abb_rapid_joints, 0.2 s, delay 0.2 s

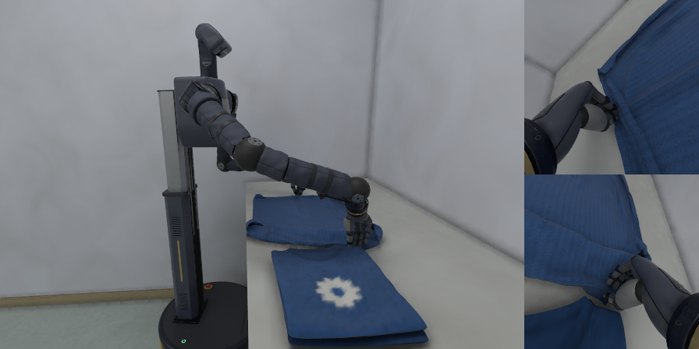R joints 51 42 -62 51 97 -62 -75, 583 -343 17, -5 -13 -99, 36 92 -14, 12, tips 15 33 124, 21 61 125, 3 61 125, -12 62 122, -28 63 109. L joints -10 12 -17 116 -11 -68 31, 433 187 16, 4 0 -100, -99 -16 -4, 0, tips 13 -41 124, 22 -49 125, 2 -48 125, -12 -47 122, -28 -49 110. Torso joints 802. Base. Camera 378 -1178 447, -9 97 -23, 100 9 -2
T_ROB_R: MoveAbsJ [50.9,41.6,-62.2,50.8,97.4,-61.8,-74.9], vmax, fine, tool0;
T_ROB_R: g_MoveTo 12.5;
T_ROB_R: Set_thumb [14.9,33.3,124.1];
T_ROB_R: Set_index [20.7,60.9,124.9];
T_ROB_R: Set_middle [3.4,60.7,125.0];
T_ROB_R: Set_ring [-12.3,61.6,121.9];
T_ROB_R: Set_little [-28.0,63.5,109.2];
T_ROB_L: MoveAbsJ [-10.0,12.3,-16.6,115.7,-10.6,-68.3,31.3], vmax, fine, tool0;
T_ROB_L: g_MoveTo 0.0;
T_ROB_L: Set_thumb [13.1,-41.0,123.8];
T_ROB_L: Set_index [22.0,-49.3,125.4];
T_ROB_L: Set_middle [2.3,-48.1,124.7];
T_ROB_L: Set_ring [-12.4,-46.9,122.0];
T_ROB_L: Set_little [-27.6,-49.4,109.6];
Set_torso [801.8];
Set_base [0.0,0.0,0.0];

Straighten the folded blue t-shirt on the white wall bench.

T_ROB_R: MoveAbsJ [50.9,41.4,-62.2,50.4,97.4,-61.7,-75.2], vmax, fine, tool0;
T_ROB_R: g_MoveTo 13.8;
T_ROB_R: Set_thumb [14.9,33.0,124.6];
T_ROB_R: Set_index [20.7,61.8,125.0];
T_ROB_R: Set_middle [4.4,60.7,126.0];
T_ROB_R: Set_little [-27.7,64.2,109.1];
T_ROB_L: MoveAbsJ [-10.3,14.0,-16.2,118.0,-9.2,-70.0,31.4], vmax, fine, tool0;
T_ROB_L: Set_thumb [20.2,-76.5,104.0];
T_ROB_L: Set_index [18.2,-27.4,114.0];
T_ROB_L: Set_middle [5.0,-38.6,119.5];
